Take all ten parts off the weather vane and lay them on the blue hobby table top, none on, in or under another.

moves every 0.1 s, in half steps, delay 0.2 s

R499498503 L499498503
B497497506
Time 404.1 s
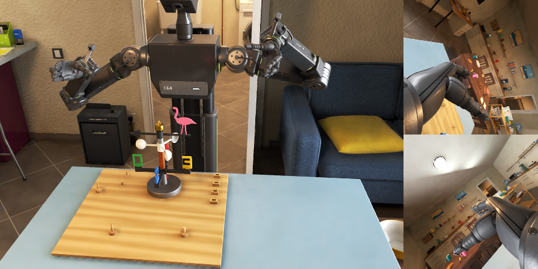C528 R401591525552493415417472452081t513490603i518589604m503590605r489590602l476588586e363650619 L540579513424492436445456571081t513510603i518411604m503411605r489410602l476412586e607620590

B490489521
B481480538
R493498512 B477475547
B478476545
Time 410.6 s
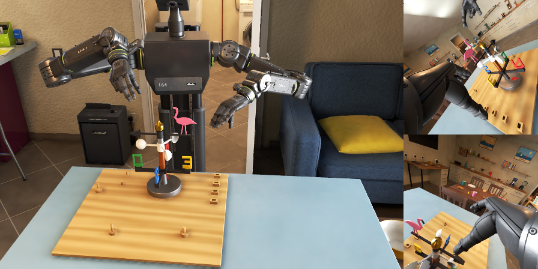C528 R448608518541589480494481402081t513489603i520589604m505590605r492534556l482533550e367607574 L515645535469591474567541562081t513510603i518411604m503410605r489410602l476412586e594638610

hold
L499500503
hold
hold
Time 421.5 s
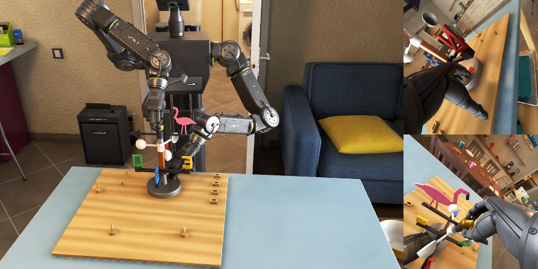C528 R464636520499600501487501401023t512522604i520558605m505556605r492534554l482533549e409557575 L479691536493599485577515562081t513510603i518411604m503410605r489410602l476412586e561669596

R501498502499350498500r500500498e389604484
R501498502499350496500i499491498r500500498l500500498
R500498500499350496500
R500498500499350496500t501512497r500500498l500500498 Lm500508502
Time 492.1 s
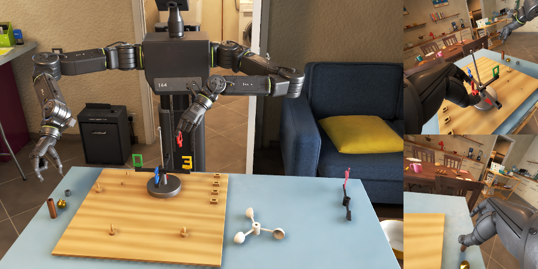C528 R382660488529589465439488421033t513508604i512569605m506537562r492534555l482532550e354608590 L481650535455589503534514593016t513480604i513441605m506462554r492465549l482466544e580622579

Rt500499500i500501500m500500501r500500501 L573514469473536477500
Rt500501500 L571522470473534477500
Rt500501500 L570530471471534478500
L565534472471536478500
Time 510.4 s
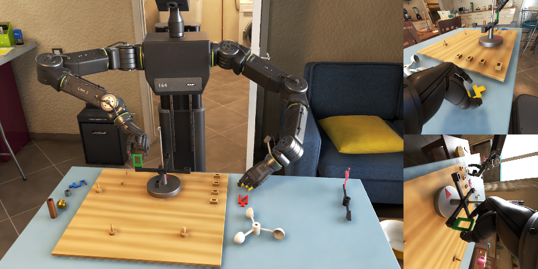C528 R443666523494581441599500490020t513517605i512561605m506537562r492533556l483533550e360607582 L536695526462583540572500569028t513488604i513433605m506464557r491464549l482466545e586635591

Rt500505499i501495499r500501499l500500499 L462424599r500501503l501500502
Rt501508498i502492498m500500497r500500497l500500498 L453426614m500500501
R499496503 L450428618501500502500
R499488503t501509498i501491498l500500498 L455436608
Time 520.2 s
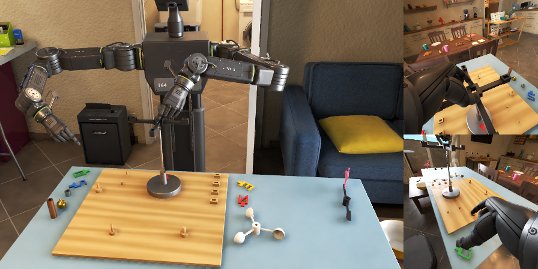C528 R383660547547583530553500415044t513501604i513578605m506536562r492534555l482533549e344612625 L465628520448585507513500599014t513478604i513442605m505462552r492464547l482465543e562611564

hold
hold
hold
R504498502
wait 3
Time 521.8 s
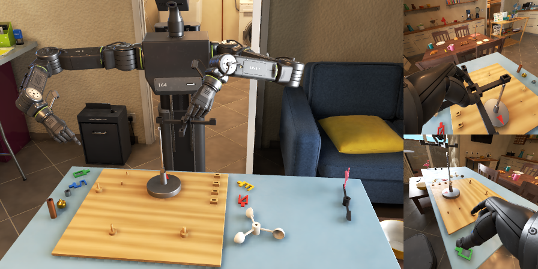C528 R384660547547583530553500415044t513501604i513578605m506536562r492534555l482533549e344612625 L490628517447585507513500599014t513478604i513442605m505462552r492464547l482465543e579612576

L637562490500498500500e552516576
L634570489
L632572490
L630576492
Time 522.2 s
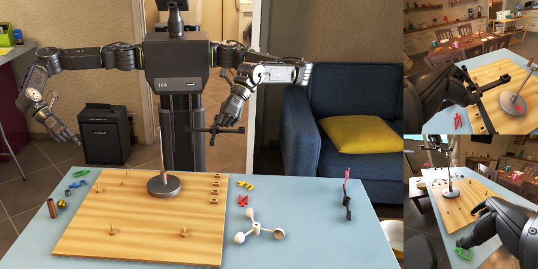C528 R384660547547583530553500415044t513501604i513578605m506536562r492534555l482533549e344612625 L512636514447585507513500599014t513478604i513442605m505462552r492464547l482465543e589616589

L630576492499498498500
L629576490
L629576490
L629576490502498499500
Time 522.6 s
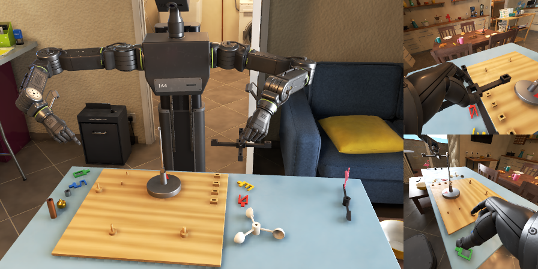C528 R384660547547583530553500415044t513501604i513578605m506536562r492534555l482533549e344612625 L533648512447584506512500599014t513478604i513442605m505462552r492464547l482465543e595619598

L628578491
L626580492499496498500
L619586492e492526495
L603594493e487530487
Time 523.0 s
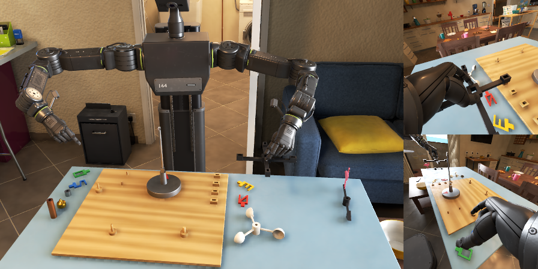C528 R384660547547583530553500415044t513501604i513578605m506536562r492534555l482533549e344612625 L553660509447584506511500599014t513478604i513442605m505462552r492464547l482465543e596622603

L582602494499498498500
L556610497
L532610498
L514592500
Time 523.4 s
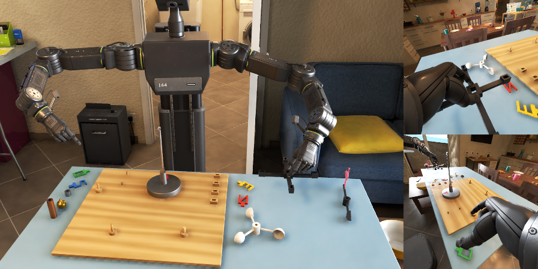C528 R384660547547583530553500415044t513501604i513578605m506536562r492534555l482533549e344612625 L571675507447585505510500599014t513478604i513442605m505462552r492464547l482465543e595627601

L504572502
L499550503
L499536503500498500500
L499522503
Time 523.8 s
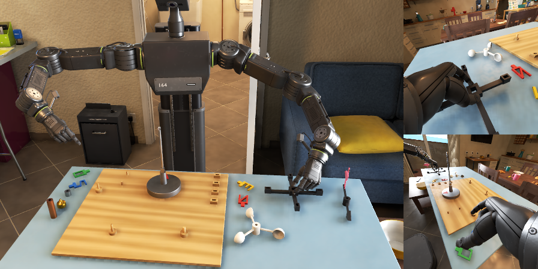C528 R384660547547583530553500415044t513501604i513578605m506536562r492534555l482533549e344612625 L575691507447585505510500600014t513478604i513442605m505462552r492464547l482465543e591634598

hold
hold
hold
Lt501490497i501510497
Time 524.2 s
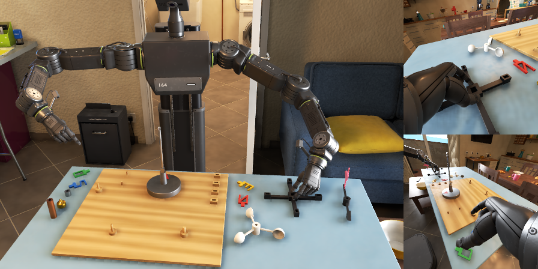C528 R384660547547583530553500415044t513501604i513578605m506536562r492534555l482533549e344612625 L575696507447585504509500600014t513478604i513442605m505462552r492464547l482465543e589637597

Lt500496499i500504499
Lt500501500i500499500
Lt500501500i500499500
Lt500502500i500498500
Lt500503500i500498500
Lt499507500i500494500m500501501r500501501l500500501
Lt499510500i500491500m500501505l500501503
Lt498510500i500490500m500502506r500502505
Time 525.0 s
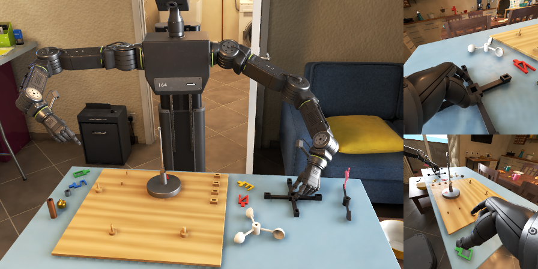C528 R384660547547583530553500415044t513501604i513578605m506536562r492534555l482533549e344612625 L575696507447585504509500600017t514481604i513440605m505462552r492464547l482465543e589637597

Lt498509500i500492500m500501506r500501503l501502503
Lt497506500i499495500m500500505r500501503l501501503
Li499499500m500500504r500501504
L499500503t498498500i500502500r500501505l500500503
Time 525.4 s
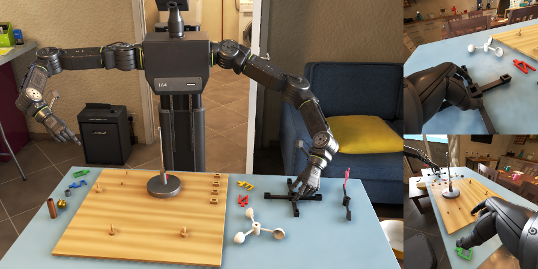C528 R384660547547583530553500415044t513501604i513578605m506536562r492534555l482533549e344612625 L575696507447585504509500600030t514489604i513430605m505464559r492466551l482467547e589637597

Lt499491500i500509500r500500503l500500501
L501496502t500484498i501515499m500500497r500499499l500499499
L508478502t500482498i501515499r500500497l501500498
L513454501t500490498i501511498l501500498
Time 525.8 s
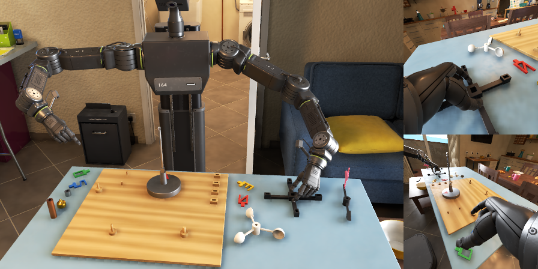C528 R384660547547583530553500415044t513501604i513578605m506536562r492534555l482533549e344612625 L575696507447585504509500600026t514487604i513434605m505464562r492466555l482467549e589637597

L512428507t499510501i499492501m500500503r500500502l500500501
L507412515t499511502i499491501m500500502r500500502e528450525
L496396527t499515502i499486502l500500502
L483384537t500514500i500487500m500500501r500500501
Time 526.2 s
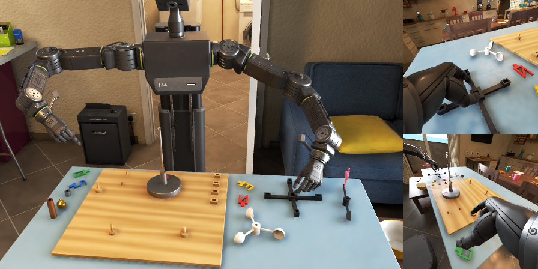C528 R384660547547583530553500415044t513501604i513578605m506536562r492534555l482533549e344612625 L577689507447585504509500600015t513480603i513440605m506464561r492466553l482467548e591634598

L476376544t500514500i500487500l500500501
L471376547l500500501
L472390542
L477410534
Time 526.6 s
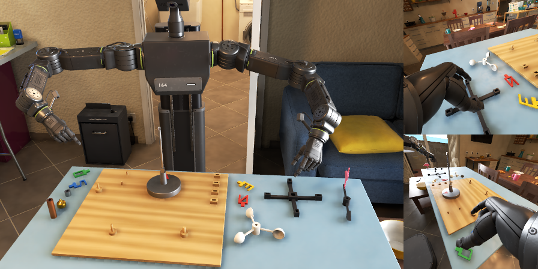C528 R384660547547583530553500415044t513501604i513578605m506536562r492534555l482533549e344612625 L574670512447585504508501600040t513496605i513424606m505464562r492466555l482467549e597625606

L486440523
hold
hold
hold
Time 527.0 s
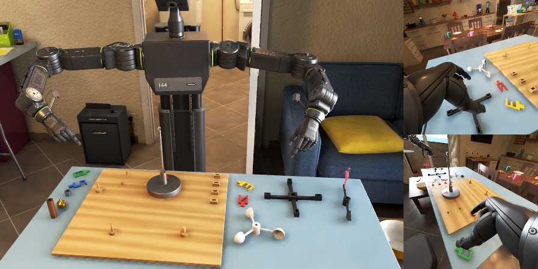C528 R384660547547583530553500415044t513501604i513578605m506536562r492534555l482533549e344612625 L571657517447585504509500600045t513500604i513422605m505464562r492466555l482467550e600618612

hold
hold
hold
hold
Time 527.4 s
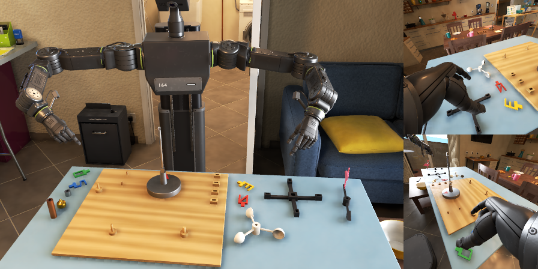C528 R384660547547583530553500415044t513501604i513578605m506536562r492534555l482533549e344612625 L571656517447585504509500600045t513500605i513422605m505464562r492466555l482467550e600618613

hold
hold
hold
hold
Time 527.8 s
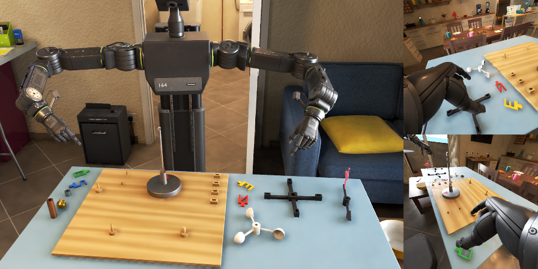C528 R384660547547583530553500415044t513501604i513578605m506536562r492534555l482533549e344612625 L571656517447585504509500600045t513500605i513422605m505464562r492466555l482467550e600618613

done
